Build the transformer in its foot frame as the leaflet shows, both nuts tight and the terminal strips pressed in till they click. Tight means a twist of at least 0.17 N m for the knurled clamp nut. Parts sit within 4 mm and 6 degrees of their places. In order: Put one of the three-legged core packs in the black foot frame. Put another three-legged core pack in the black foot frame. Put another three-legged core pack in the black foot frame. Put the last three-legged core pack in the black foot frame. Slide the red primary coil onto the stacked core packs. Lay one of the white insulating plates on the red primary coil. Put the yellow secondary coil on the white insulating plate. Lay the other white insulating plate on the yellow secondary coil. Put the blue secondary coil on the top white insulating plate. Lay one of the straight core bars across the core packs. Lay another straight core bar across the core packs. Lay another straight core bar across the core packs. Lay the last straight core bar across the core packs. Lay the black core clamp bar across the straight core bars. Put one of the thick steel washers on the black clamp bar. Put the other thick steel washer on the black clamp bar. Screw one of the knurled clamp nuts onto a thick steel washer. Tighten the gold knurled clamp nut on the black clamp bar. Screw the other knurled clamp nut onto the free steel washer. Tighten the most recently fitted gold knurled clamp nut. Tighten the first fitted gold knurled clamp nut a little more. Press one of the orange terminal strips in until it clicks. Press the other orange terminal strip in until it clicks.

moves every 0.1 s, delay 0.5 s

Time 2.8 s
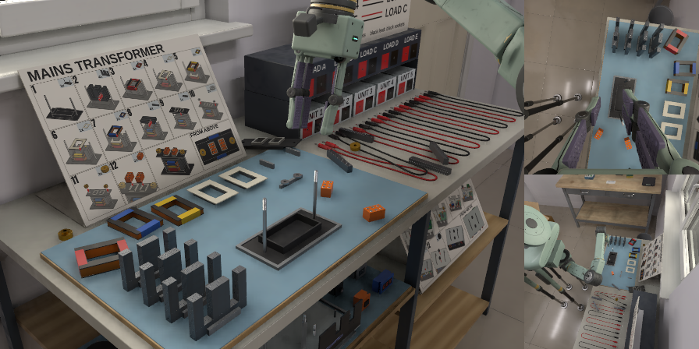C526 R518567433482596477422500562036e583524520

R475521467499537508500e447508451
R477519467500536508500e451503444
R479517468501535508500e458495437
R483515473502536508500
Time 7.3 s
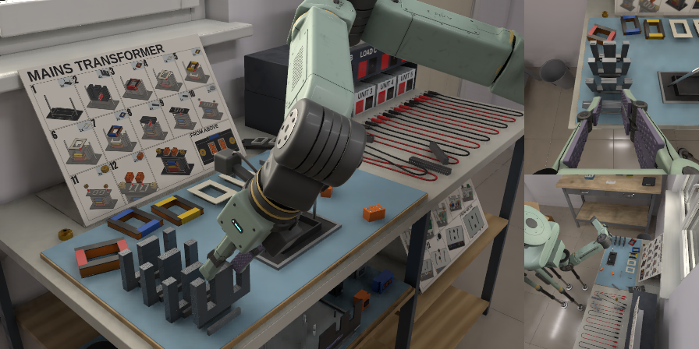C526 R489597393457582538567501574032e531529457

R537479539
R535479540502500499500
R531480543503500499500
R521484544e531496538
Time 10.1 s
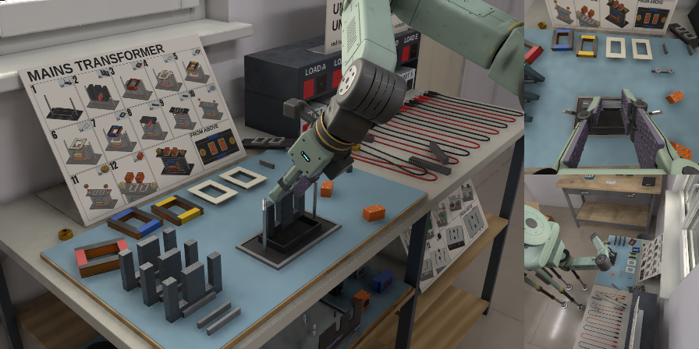C526 R511599444459580544567494574032e555525502

R499502501499500499500
R499501501
hold
hold
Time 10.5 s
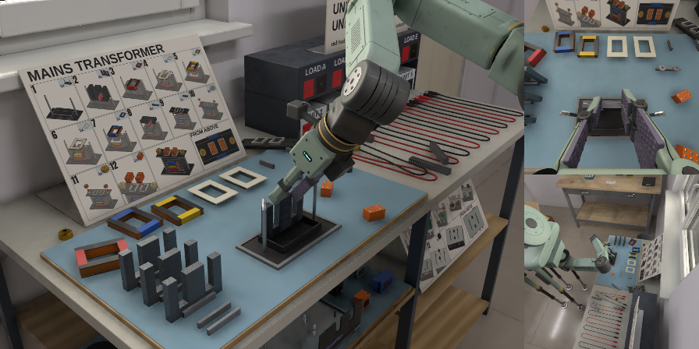C526 R511601445456580540567500574032e557527505

R500499500500500500500
hold
hold
hold
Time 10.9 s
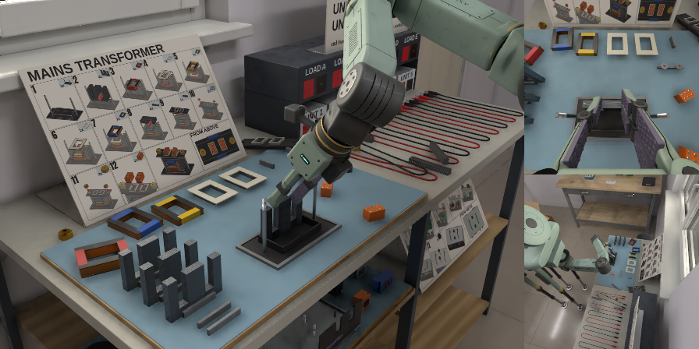C526 R511602446457581539568500574032e558528506

R500500500500500500514
R500500500500500500504
hold
hold
hold
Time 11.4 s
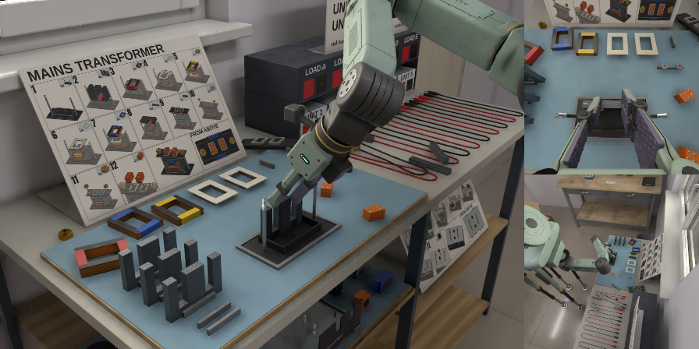C526 R511602446457581539568500574032e558528506

hold
R500496499
R499486498
R495478497
R489476494
R481478489
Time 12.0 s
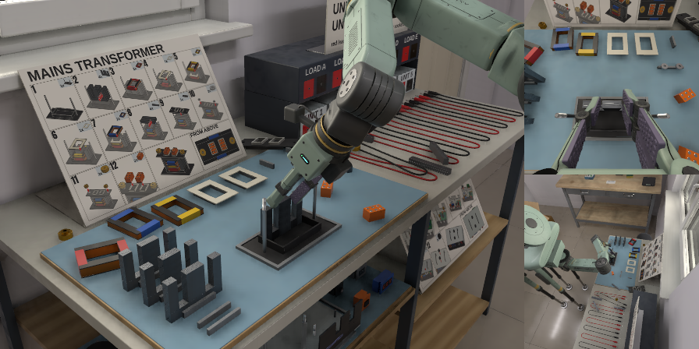C526 R511602446457581539568500574036e558528506

R472478481
R467480472
R468488464
R471497460
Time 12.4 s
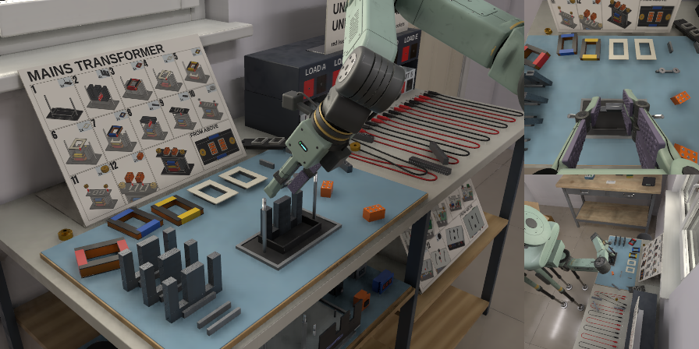C526 R509596444457581539567500574036e559525505

R475505456
R479510456499500500500
R479512455
R480513457
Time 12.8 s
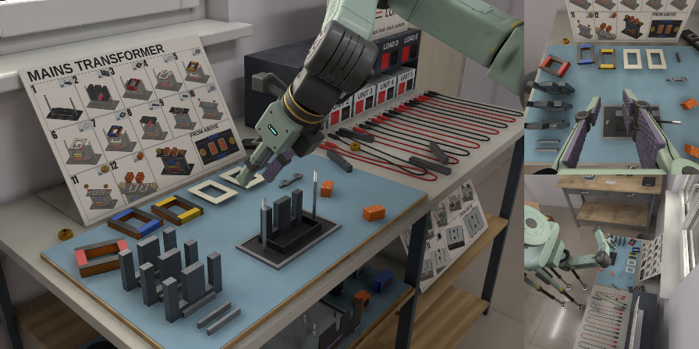C526 R497587435457582539568500574036e553522497

R482513463
R485514471
R489516480
R493516487
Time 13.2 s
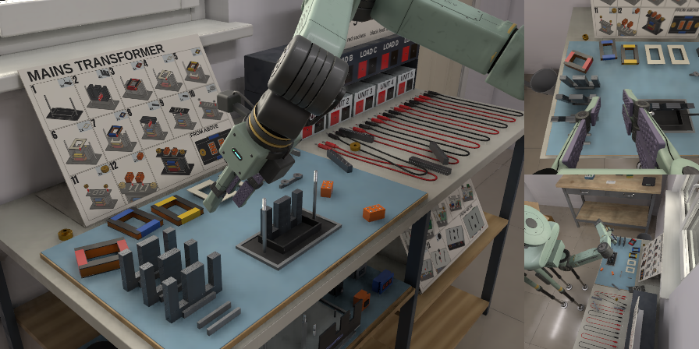C526 R487589417458582539568500573036e540525480

R496509493
hold
hold
hold
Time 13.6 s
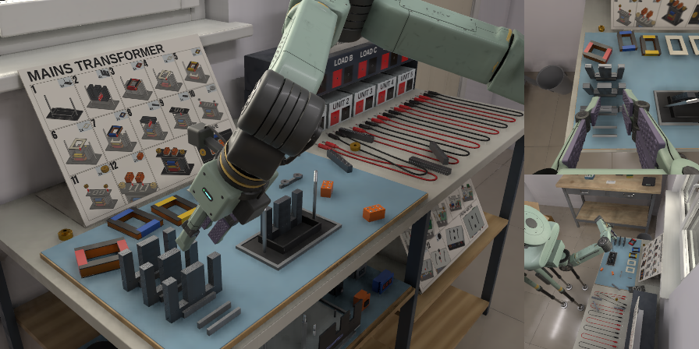C526 R479595402458582539568500573036e532530464

R500502500
R501504500
R501505500
R501505500
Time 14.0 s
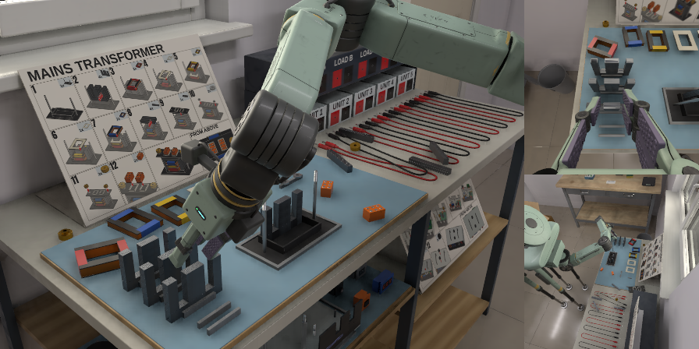C526 R478598399458582539568500573036e530532460

R501505500
R501505500
R500505500
R499505499
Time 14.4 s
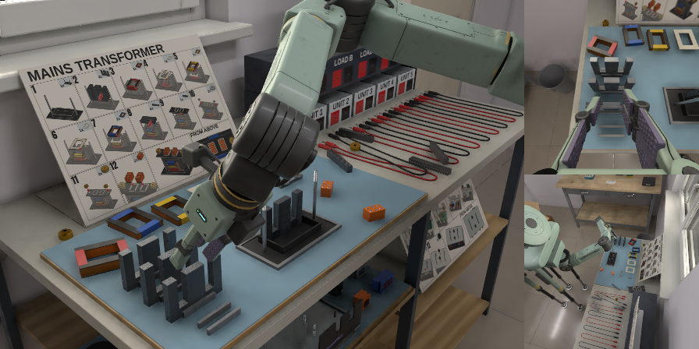C526 R478599399458582539568500573036e530533461

R499506499
R499506500
hold
R500501500
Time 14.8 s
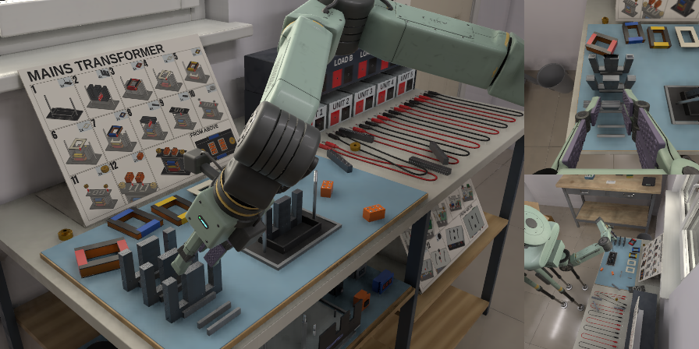C526 R478601399458582539568500574036e530534461

R500500500500500500464
hold
hold
hold
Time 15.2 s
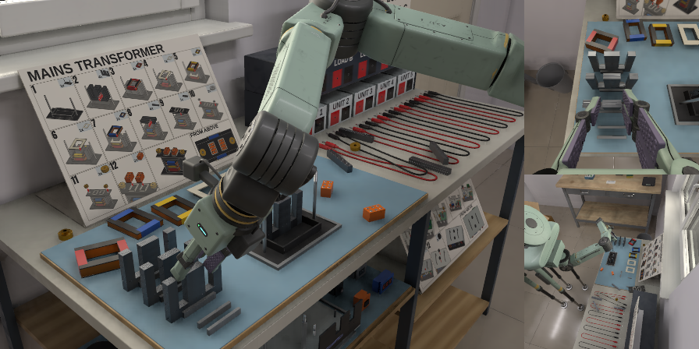C526 R478604399458582539568500573036e530535460

hold
hold
hold
hold
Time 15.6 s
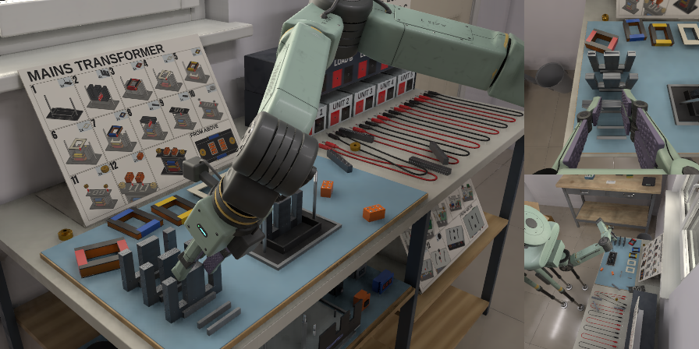C526 R478604399458582539568500573032e530535460

R502489501
R505478503
R511477509
R519483515
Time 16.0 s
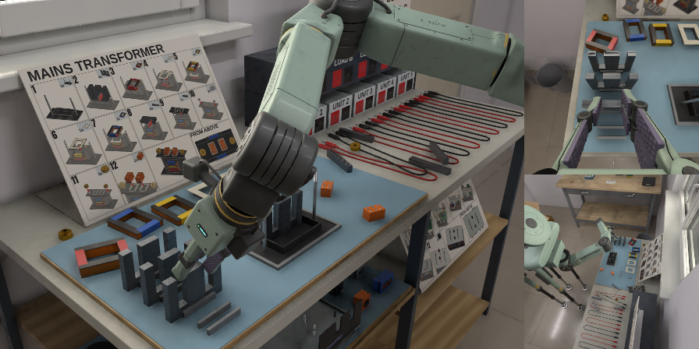C526 R478604399458582539568500573032e530535460

R528490523502500499500
R535492528
R540496533503500499500
R542498535503501499500
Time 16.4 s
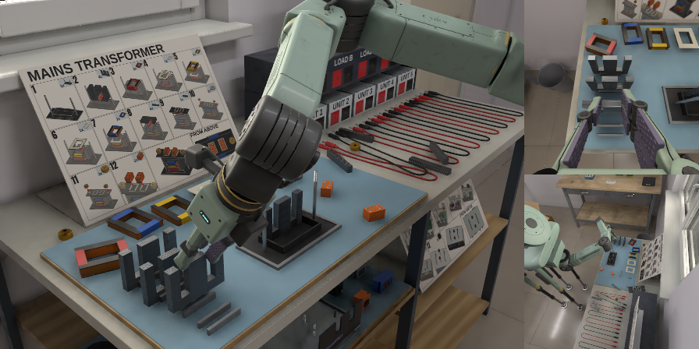C526 R479598400458582538568500574032e530533461

R543498536503501499500
R543496535
R540497534503500499500
R533500532
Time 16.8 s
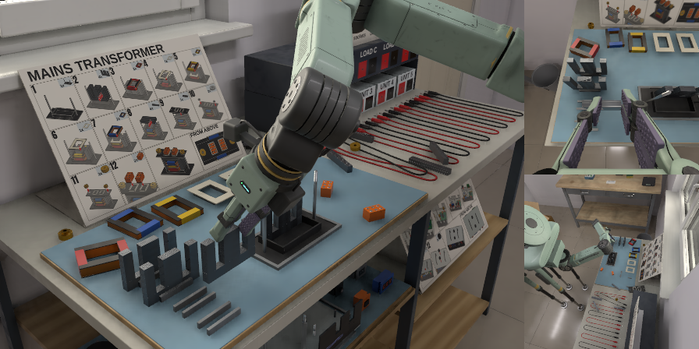C526 R492594411458582540567499574032e535528472

R520503529502501499500
R505504527
R493506524
R486506519
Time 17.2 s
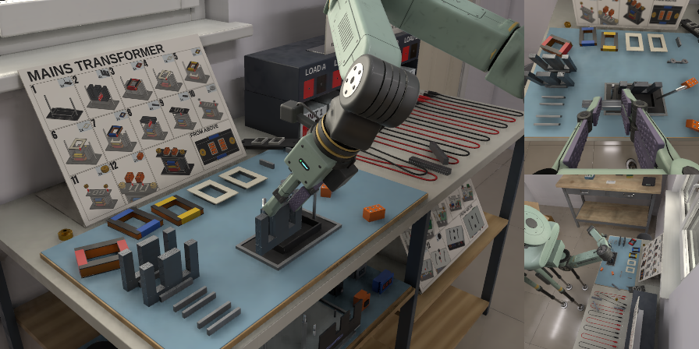C526 R511594426458580542567496574032e544523486

R489503510
hold
hold
hold
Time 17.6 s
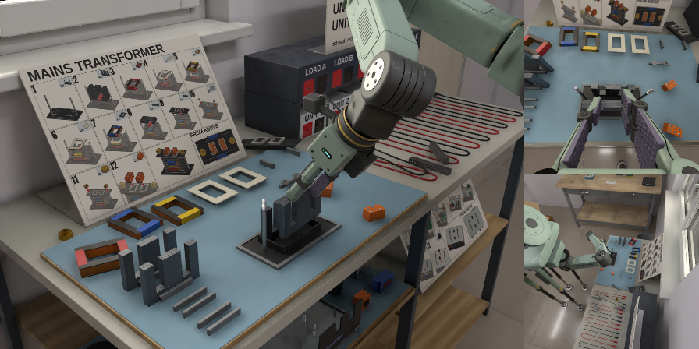C526 R517595438459580544568494573032e552522497

R501503499501500500500
R501507499
R500507499
R499504499
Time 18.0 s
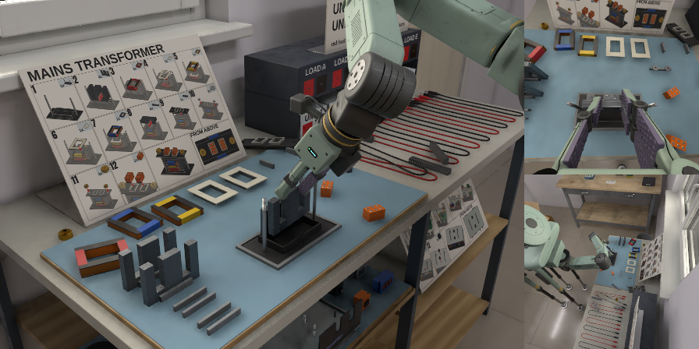C526 R514597442459580544568494573032e555523500

R498501499499500501500
R498501499499500502500
R500502501497500503500
R501504502496500504500
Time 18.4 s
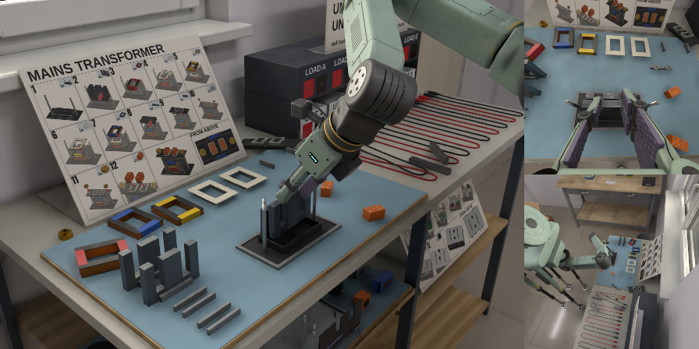C526 R514599442460580545568493573032e554524500

R500505502496500503500
R499505501
R499503501499500500500
R499502500
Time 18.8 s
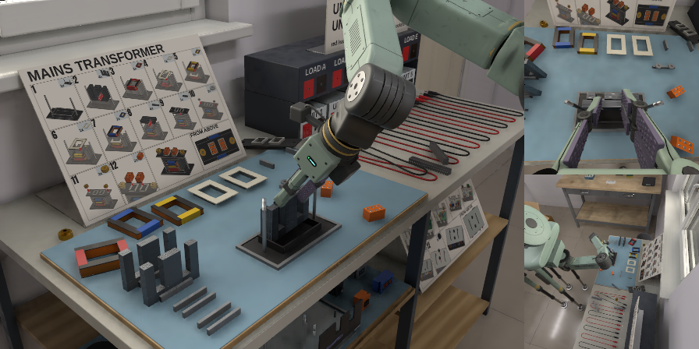C526 R513600442458579544568495573032e553525500

R500501500499500500500
hold
hold
R500500500500499500514
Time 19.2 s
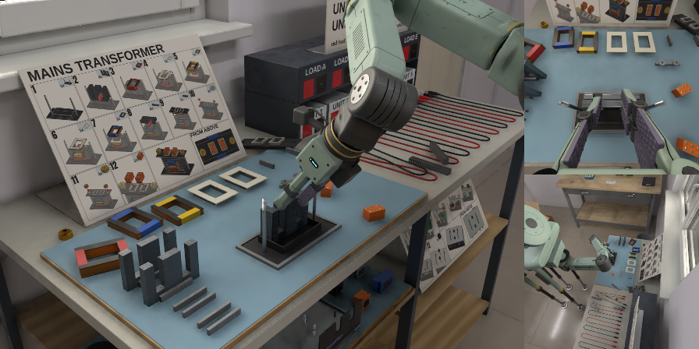C526 R513602443456580541568499573032e555526503

R500500500500499500504
hold
hold
hold
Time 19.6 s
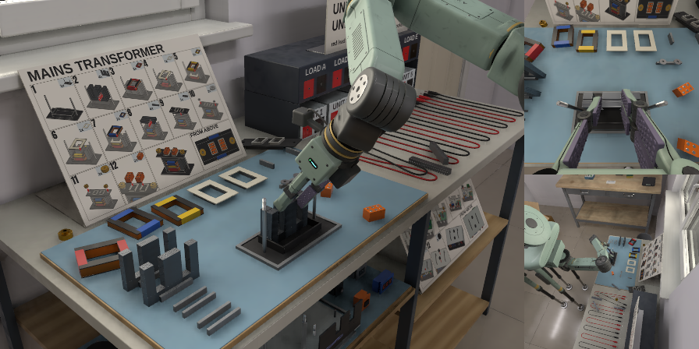C526 R513603443457581540568500573032e556527503

hold
R500495500
R499486500
R499477501
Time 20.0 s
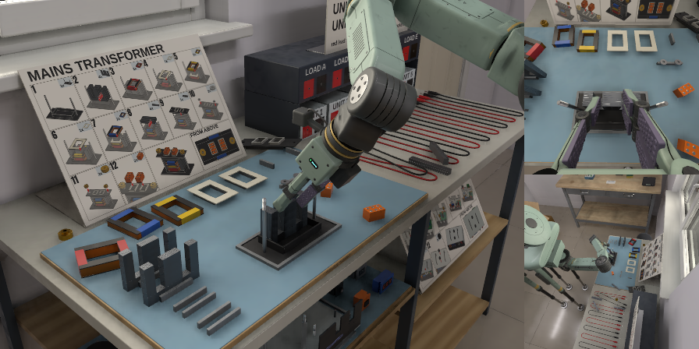C526 R513603443456581540567500574036e556527504

R499472501
R494470496
R487471489500501499500
R477478482
R467491474
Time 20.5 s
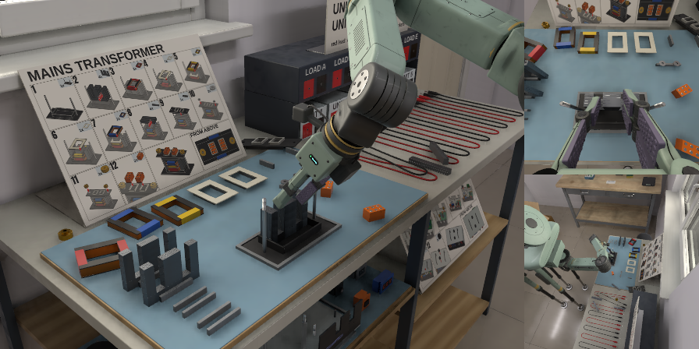C526 R513600443456581540567500574036e557526504

R460501469499500500500
R459507467
R460509469
R460509468
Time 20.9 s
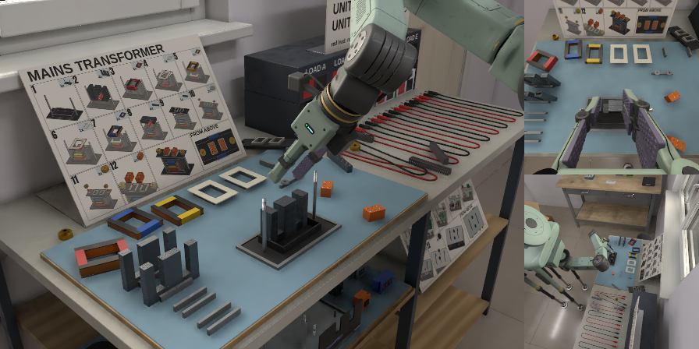C526 R511589442456581540568500574036e559520502

R462509469
R463510469499499500500
R466512472
R474513478
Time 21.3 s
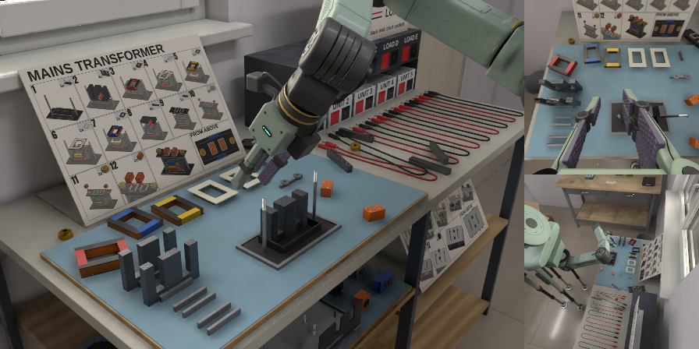C526 R495586429458582540568500573036e547521490

R481514484
R487516489
R492515494
R497508498
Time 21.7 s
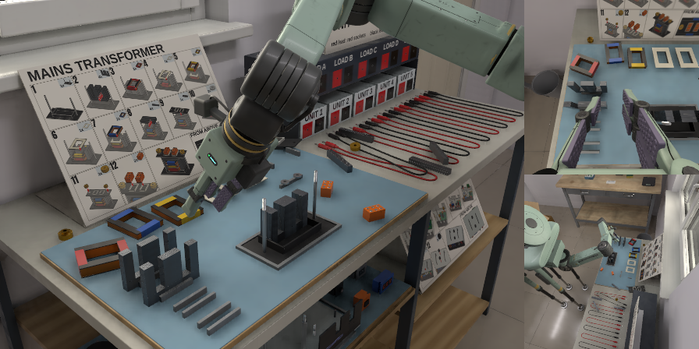C526 R478590416459582539568499573036e537526475

hold
hold
hold
R500501500
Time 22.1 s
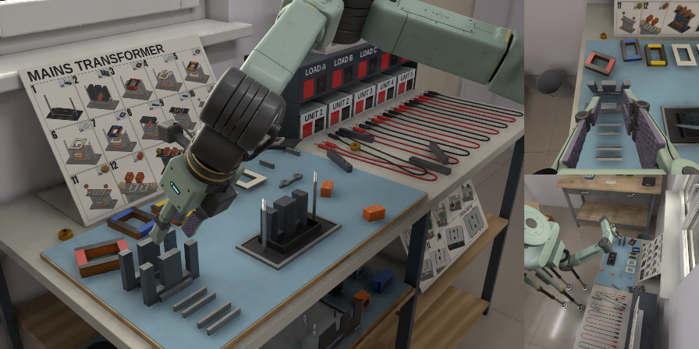C526 R470596408458582539568500573036e532532466

R501503500
R501505500
R501505501
R500505500
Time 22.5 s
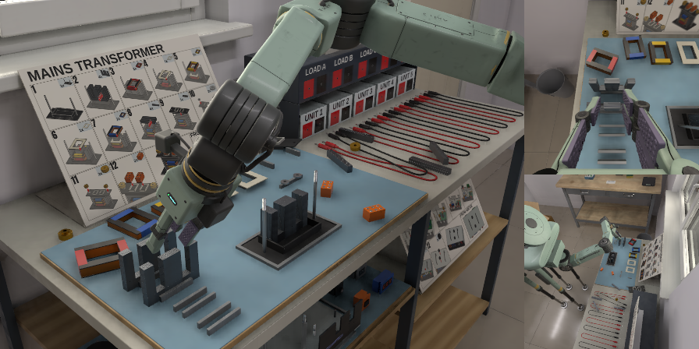C526 R469598408458582539568500573036e531533465

R500505500
R500506499
R501505500
R501505500
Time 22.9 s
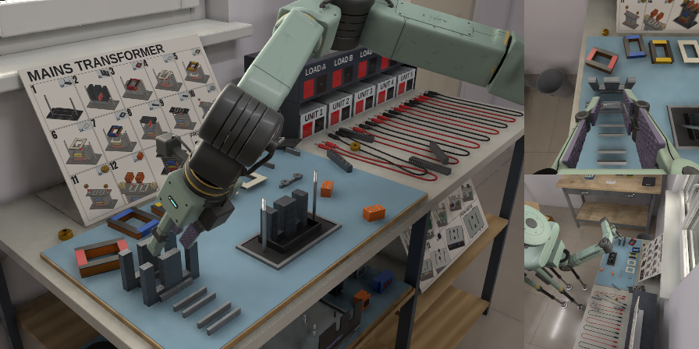C526 R469600408458582539568500573036e531533465

R500505501
R500504500
R500502500
hold
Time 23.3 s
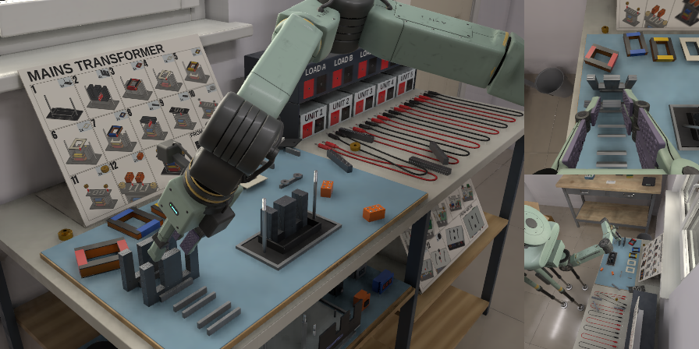C526 R469602408458582539568500573036e531534465

R500500500500500500464
hold
hold
hold
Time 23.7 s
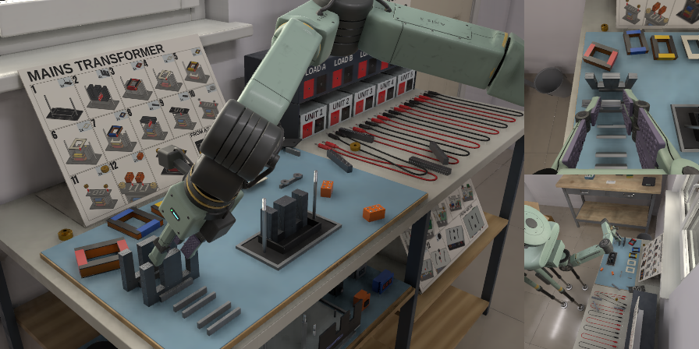C526 R469604408458582539568500573036e531535465

hold
hold
hold
hold
hold
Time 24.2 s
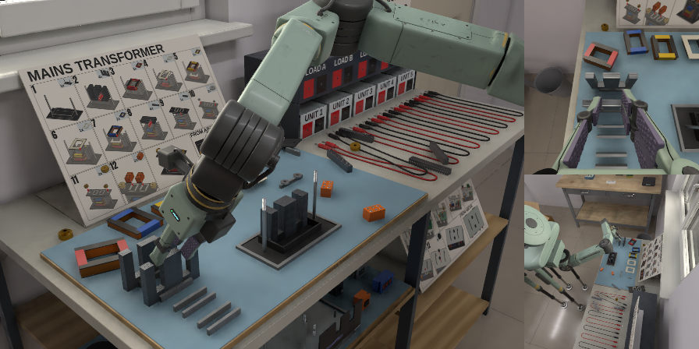C526 R469604408458582539568500573032e531535465

hold
R501489500
R503479498
R510475490
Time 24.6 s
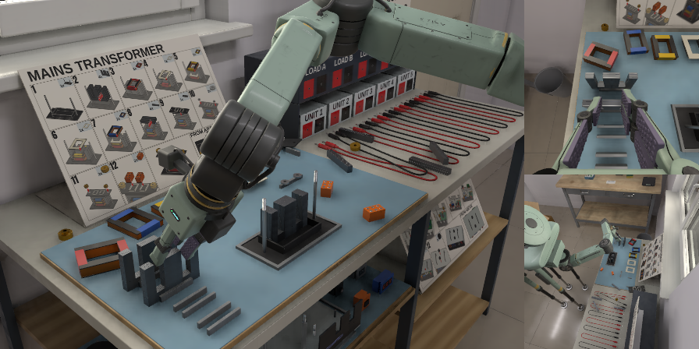C526 R469604408458582539568500573032e531535465

R521479483501500500500
R533486483502500500500
R541493490
R545497506502500500500
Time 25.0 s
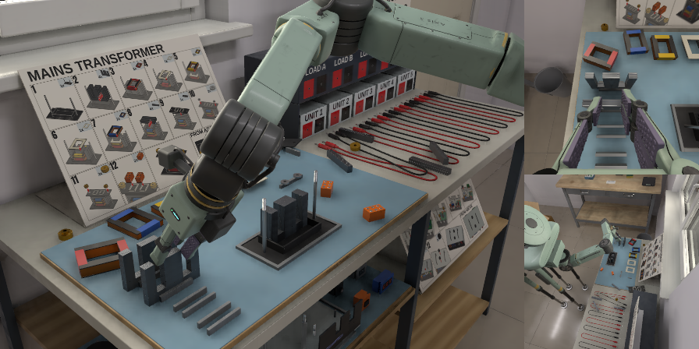C526 R469603408458582539568500573032e531535465

R545497521502500499500
R545497531502500499500e512494531
R544498535502501498500e514495533
R544500536502501498500
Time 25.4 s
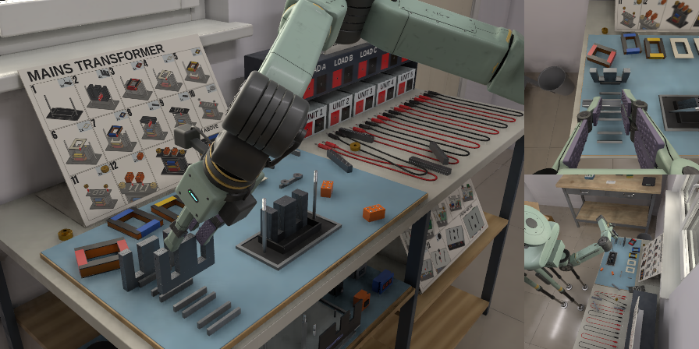C526 R478594402458582539568499574032e532530463

R543501537503501499500
R540501536
R535501536502501499500
R521502534502501499500
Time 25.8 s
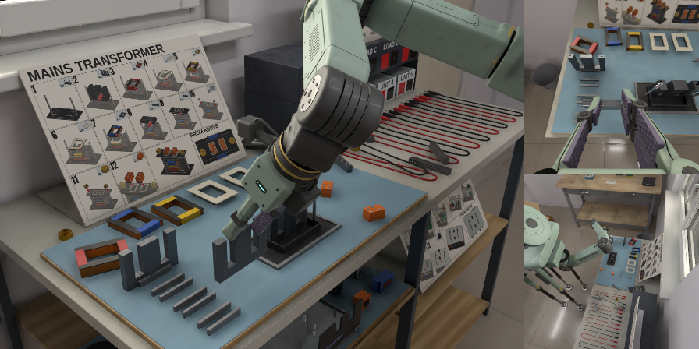C526 R497593409457581541567498574032e536526471

R507505532
R493507525
R487506518
R490503509
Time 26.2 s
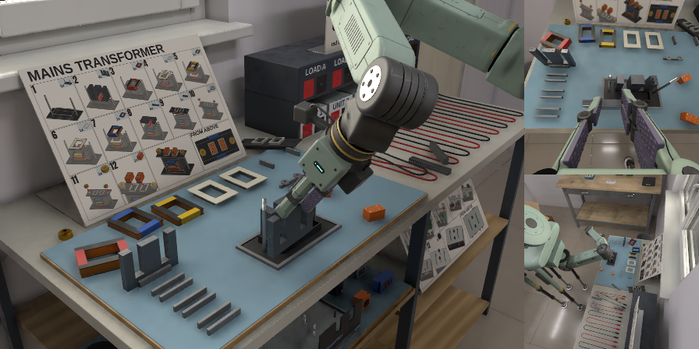C526 R515593424458580543567495574032e543523485

hold
R500499500
hold
hold
